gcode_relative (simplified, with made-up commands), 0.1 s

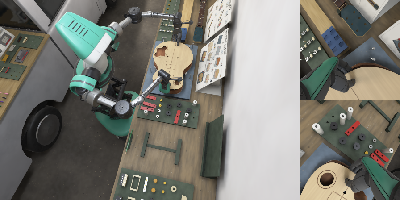R 544 14 83, 3 64 -77, 3 -77 -64, 11, tips 16 33 124, 21 62 125, 4 57 125, -12 62 121, -27 67 109. L 549 427 80, 3 -67 -74, -3 -74 67, 9, tips 16 -32 124, 21 -59 126, 5 -54 126, -12 -58 122, -28 -67 109. Base. Camera 656 -664 1303, -16 40 -90, 97 22 -8

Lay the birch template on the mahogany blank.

T1 G91 G1 X0.0 Y-0.2 Z-1.2 A0.0 B0.0 C0.0 S0.5
T2 G91 G1 X-0.3 Y0.8 Z-1.0 A0.0 B0.0 C0.0 S0.0
T2 M100 (middle) -0.2 1.0 -0.8
T2 M100 (little) 1.2 -0.7 0.3
